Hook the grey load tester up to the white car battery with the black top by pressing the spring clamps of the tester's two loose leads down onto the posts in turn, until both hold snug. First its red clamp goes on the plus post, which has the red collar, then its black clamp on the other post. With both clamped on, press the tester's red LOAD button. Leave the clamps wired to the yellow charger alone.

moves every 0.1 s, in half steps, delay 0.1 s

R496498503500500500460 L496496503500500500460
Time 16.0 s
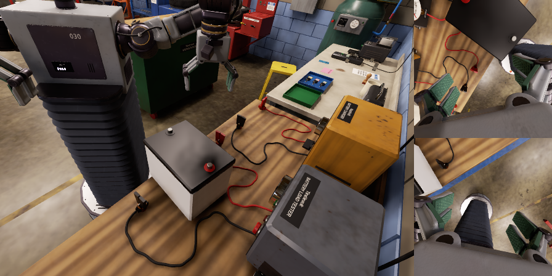C542 R397564341500600500400500492112e306543367 L508572388501600500400501491112e521535486

R510508502498496499460e508492502 L502506510500494500460
R531524499493490497460e513478506 L509522518500488500460
R554540499489484495462e521476507 L516536527500480500460
R569554499486478491500e531496499 L522546534500472500473
R574562497485474491500e536518493 L524550538500468500500
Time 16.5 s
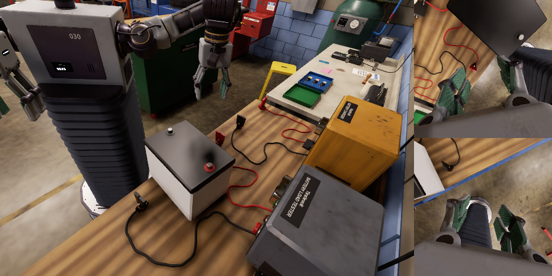C542 R408573340504600493402502480062e311539368 L512581393500600500403500475062e517533493

R575566495483472490500 L523550535498468499500
R575568495481470489500 L518550533499470497500
R573566494482470487500 L516548532501468498500
R568564496482470487500 L517546530500468500500
R565562497481470489500 L518546528500468500500
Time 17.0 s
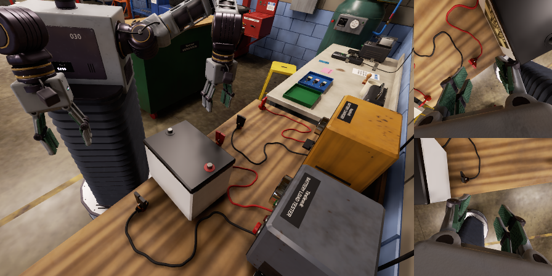C542 R429592338516597480412505453062e320548365 L518596401500600500415500447062e511530502

R563560498481470489500 L516546527500468500500
R558558498481472489500 L514548526500470500500
R555562499485476491500 L514556526500472500500
R558572498488480492500 L517570530500472500500
R558582498490482493500 L517578530500472500500
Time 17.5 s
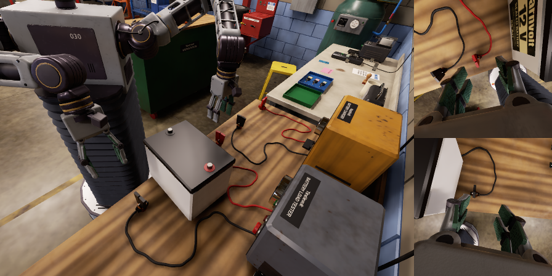C542 R446611337529591472426503432062e329557365 L523613409499600500434500425062e508527504

R554586499488482492500 L515580525501472498500
R538576500489484490500 L508564517499476497500
R520560500491486491500 L500542509498482499500
R508538502494490495500 L496522505500490500500
R501516503496494498500 L496508503500496500500
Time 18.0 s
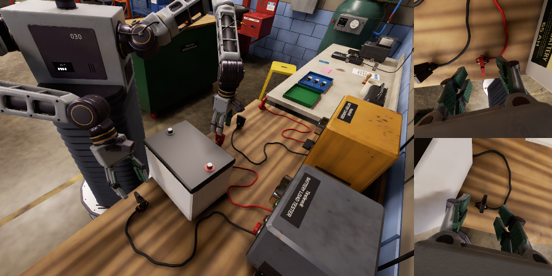C542 R455630336538587469437500423062e334567365 L526629412500600500450500413062e510527501

R498504504
L499498502
hold
hold
hold
hold
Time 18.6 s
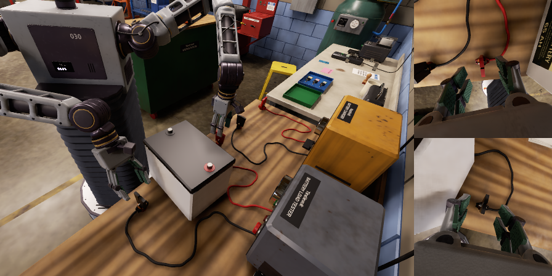C542 R456631336539587469437500422062e334567365 L526629412500600500451500413062e510527501

L496494503
R495494502 L496492505
hold
R496494503
L497496501
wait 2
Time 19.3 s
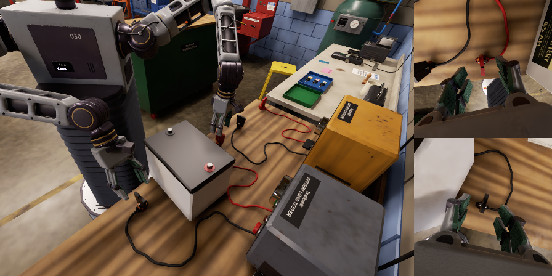C542 R455631336539587469437500422062e333567365 L525629412500600500451500413062e510527501

R502510496498502499500 L500504500500506500500
R509526491499502497488 L503516499500514500488
R515538487 L505530498501520498500
R517542483500502500500 L505540498499522497500
R514534489 L503542499498516499500
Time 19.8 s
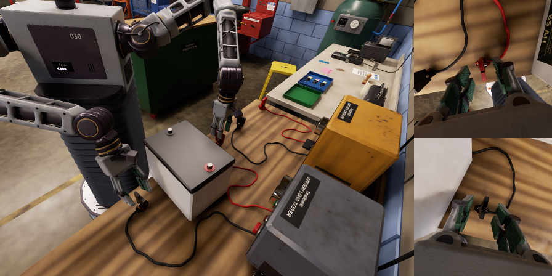C542 R458638334539587468437500423050e336570365 L527634411500600501441501419050e512529499

R508522493 L499538502
R503508499 L496524503
R498500499 L496510503
R497498501
hold
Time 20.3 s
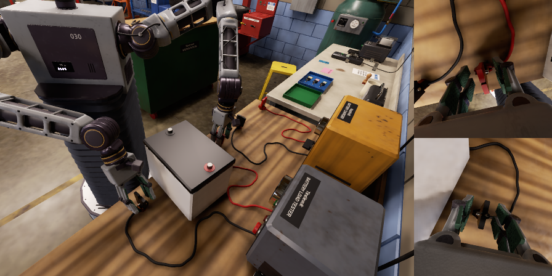C542 R460643332539587468436500423050e340574367 L527642411500600500437500422050e515531496

hold
R499496502500500500460 L497496501500500500460
R499496502500500500460 L497496501500500500460
R496496503500500500460 L499496502500500500460
R496496503500500500467 L499496502500500500460
L497496501500500500476
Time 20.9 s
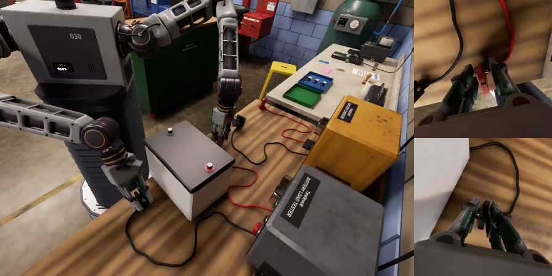C542 R460643332538587468436500423021e340574367 L527642411500600500437500422022e515531496

hold
hold
hold
R489478508 L496470503500494500500
R479458517 L499440502500488500500
R469436523 L499414502498484499500
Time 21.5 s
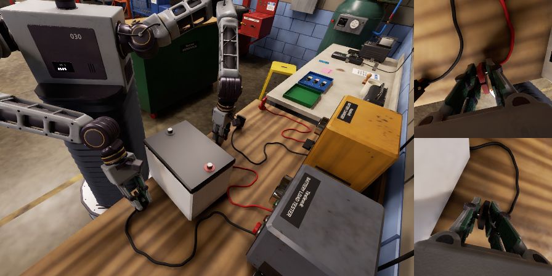C542 R459640332538587468436500423021e337571366 L527638411500600500440500420021e513529498

R464424530 L496402503500482500500
R463418531500498500500 L498396499500480500500
R464418530 L499396493500480500500
R466420530 L498398486502478501500
R468420531 L496402476502476501500
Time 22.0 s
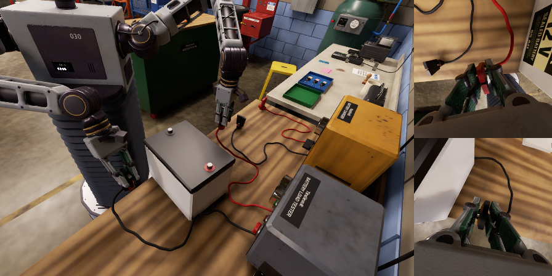C542 R451622339539586468437500423021e328562364 L527614411501600500453500412021e506525504

R471420533 L492408461500476500500
R478418538500498500500 L490414447500476500500
R489418543 L486428430500476500500
R500422548 L484444420498480499500
R517436550 L485462418498484499500
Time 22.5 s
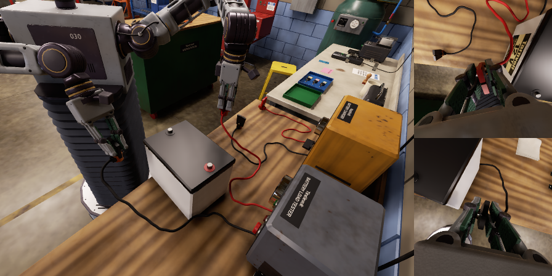C542 R445598351540586469438500422021e321549365 L524589395500600501477501403021e512523492

R530446549499500502500 L484474420497486501500
R534458545 L485486429497488501500e534524427
R535472538500500500500 L487494439498490499500
R535480534 L488496446498492499500
R534482531 L488496446496492498500
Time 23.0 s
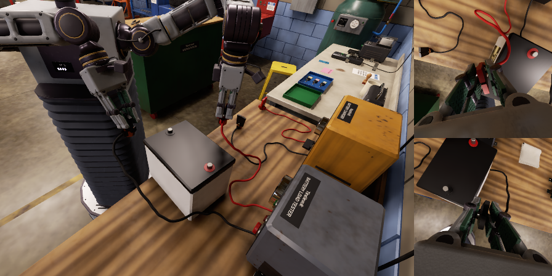C542 R454587362539587469438500422021e333544368 L521585375500600501488501401021e519527474

R537486530 L488496446496494498500
R539492529 L490498447498494499500e505502443
R542494528 L490498447498494499500
R542494528 L489500444498494499500
R544496529 L488498439496492498500
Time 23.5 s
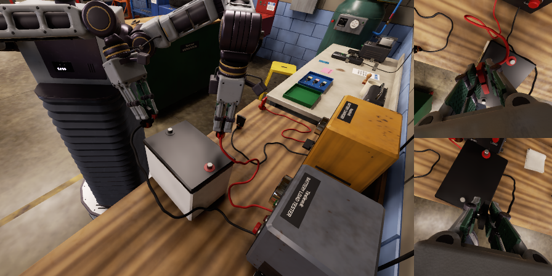C542 R466586369539587469438500422021e345542373 L518585359500600501495501400021e518524457

R545498527499498497500 L488498437496492498500
R539498525 L488498441498494499500
R532498521 L489498448498494499500
R521498516500500500500 L492498465
R509498509 L494496484
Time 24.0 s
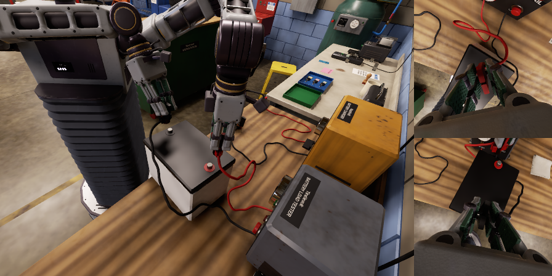C542 R477586375539587469438500421021e356542377 L515586342500600502502502400021e513520442

R502496505 L495494496496500498500
hold
hold
hold
hold
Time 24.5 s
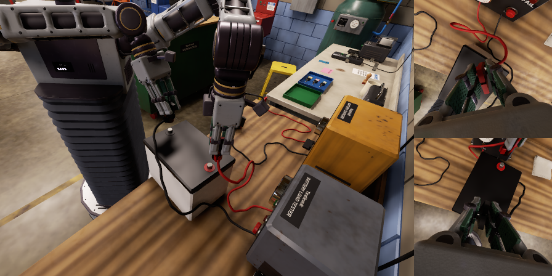C542 R478586376539587469438500421021e356542378 L515586341500600500502500400021e513520442

L486512502
L474526503
L478528505
L487520505
L494520504
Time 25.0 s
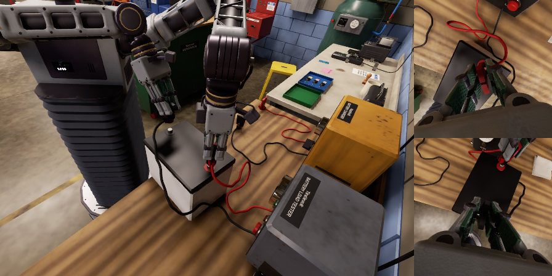C542 R478586376539587469438500421021e356542378 L511592341501600500502500400021e513521441

L496518503
L498510504
hold
L499510502500500500500
hold
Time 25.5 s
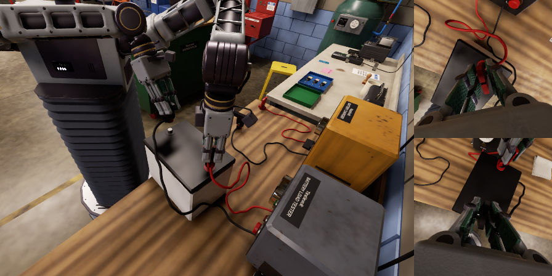C542 R478586376539587469438500421021e356542378 L511593341500600500502500400021e514521441

L498508504
L498502504
L499494502
hold
hold
hold
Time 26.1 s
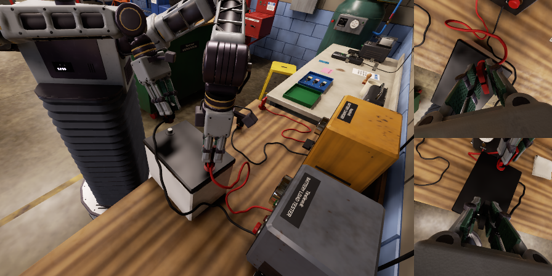C542 R478586376539587469438500421021e356542378 L511593341500600500502500400021e514521441

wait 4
R498512499 L499494502500500500528
R499528497
R498528499
R497520501 L496496503
R496518503
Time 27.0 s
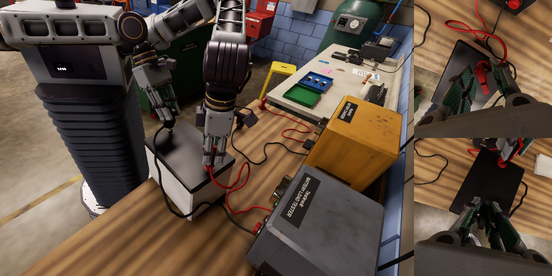C542 R479591375539587469438500421021e356544377 L511593341500600500502500400049e514521441

R496518503
R496508503
R496506503
hold
hold
R496500503
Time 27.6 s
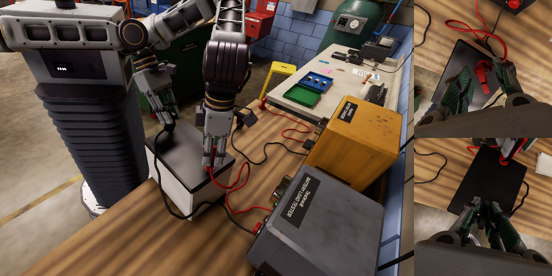C542 R479594375539586469438500421021e356545377 L511593341500600500502500400050e514521441

R496494503
R496492503
hold
hold
R496494503
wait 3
R496494503500500500527
hold
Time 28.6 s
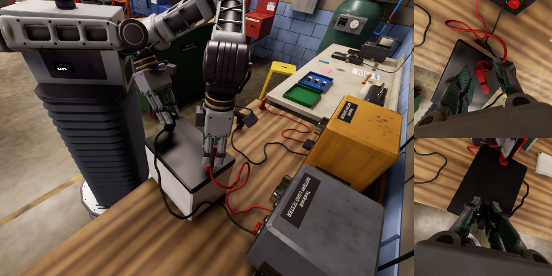C542 R479594375539587469438500421021e356545377 L511593341500600500502500400050e514521441

hold
hold
hold
hold
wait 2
R487474509 L510470502
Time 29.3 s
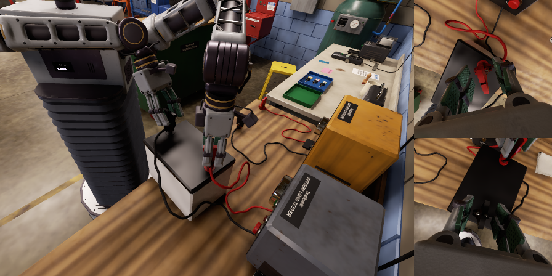C542 R479594375539587469438500421048e356545377 L511593341500600500502500400050e514521441

R475450519 L524444500
R466430526 L536436484499496493500
R458420529 L544446463499492484460
R443430528 L540468448498488477460
R426446525 L535488439496486471460
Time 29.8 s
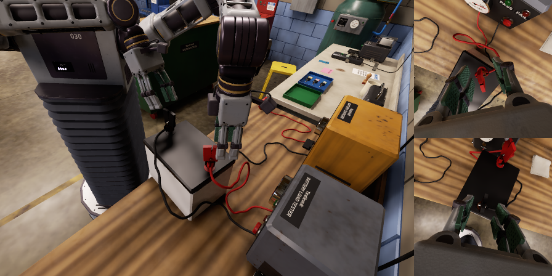C542 R472580380540586469438500421048e351538376 L519582337506600499505499400049e510518438

R415460522 L533498434494486466464e470506431
R412470523 L536502433494484466500e480526429
R426478521 L534520441494484466500e484534431
R447484515 L527540451494486466500e489542438
R472492509499502502500 L521566464496490476500e495546449
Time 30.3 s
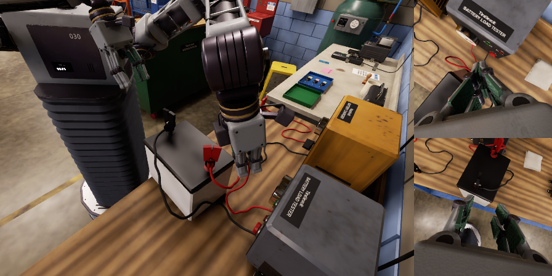C542 R451570386540586469438500421048e334533372 L529582318534594499518492402000e503520420

R491496505 L515588476496494485500e496544456
L508598488495496491500
R498498504502500501500 L500602500496498494500
L497602505498498495500
L496600505498498495500
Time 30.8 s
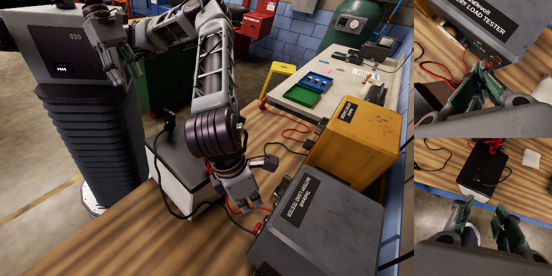C542 R448569387539587469438500422048e331532372 L533607312547588499523487404000e502530411

L496590503498498495500
L498574504
L505544498499500497500
L513518491
R496496503 L517502488
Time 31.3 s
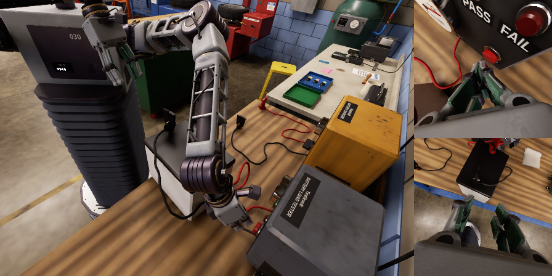C542 R448569387539587469438500422048e331533372 L534630311551586500524485404000e501539404

L517496488
L511494492
hold
hold
hold
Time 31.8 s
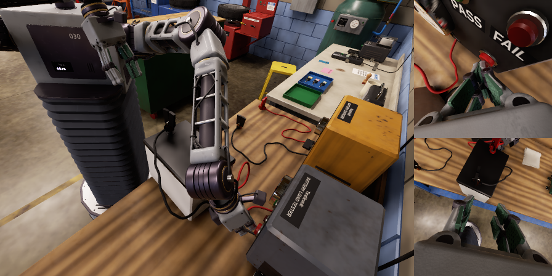C542 R447569388539587469438500422048e331533372 L536630309550587500525486404000e500542402

hold
R500498500
R503500499
hold
R500498500
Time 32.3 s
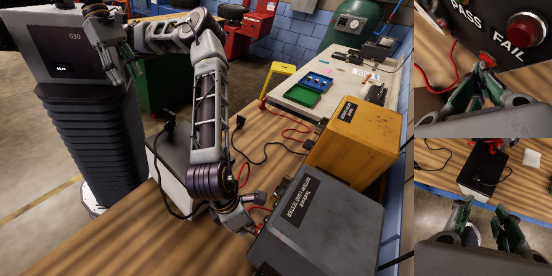C542 R448569387539587469438500422048e332533372 L536630309550587501525486404000e500542402

hold
hold
L489494508
L468486521498502499540
L457456515500502500540
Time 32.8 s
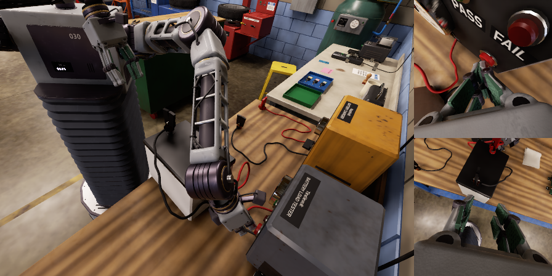C542 R448569387539587469438500422048e332533372 L535630310550587500525485404000e501541403

L456422504500502500540
L453408496500500500532e496478509
R495496502 L458408496500500500540e496486503
R497498501 L464410497500500500529
R500498500 L468412498
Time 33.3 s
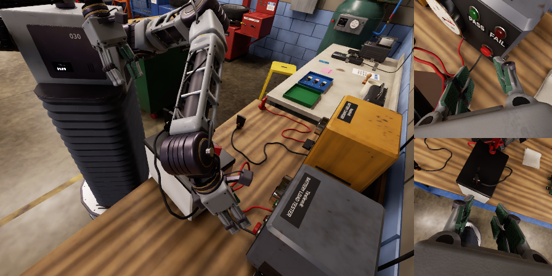C542 R448569387539587469438500422048e331533372 L524610310550587499524485404067e500530409

L469410501e496490500
L471410504e498492504
L480428506e491488500
L484444506e488488497
R496498503 L491470505
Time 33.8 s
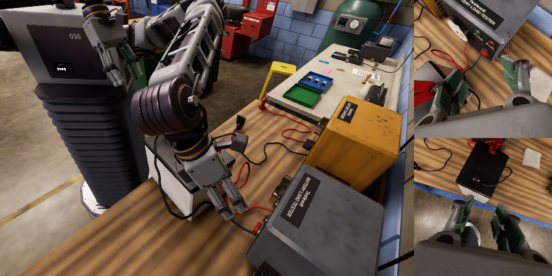C542 R448569387539587469438500422048e332533372 L517590310550587499524485404080e500526411

L496488503
hold
hold
hold
hold
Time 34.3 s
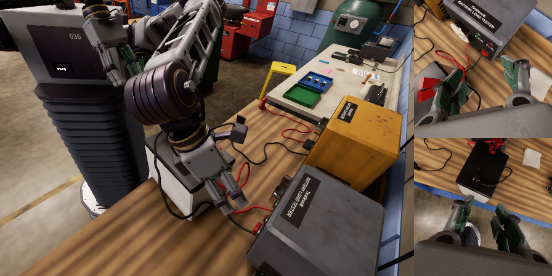C542 R448569387539587469438500422048e332533372 L516586310550587499524485404080e499525412

hold
hold
hold
hold
hold
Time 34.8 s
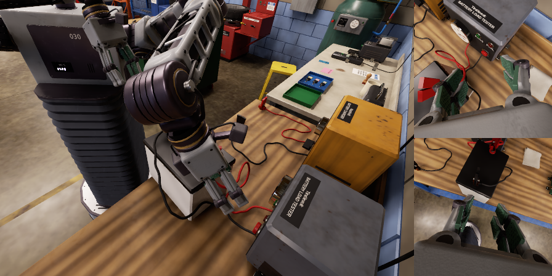C542 R448569387539587469438500422048e332533372 L516586310550587499524485404080e499525412

hold
hold
hold
hold
hold
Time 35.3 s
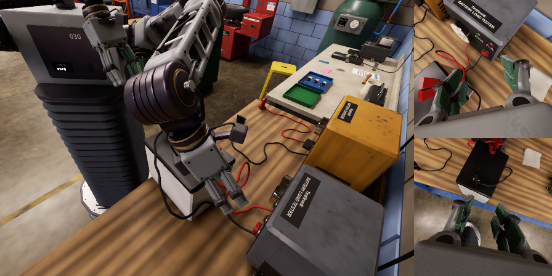C542 R448569387539587469438500422048e332533372 L516586310550587499524485404080e499525412

done
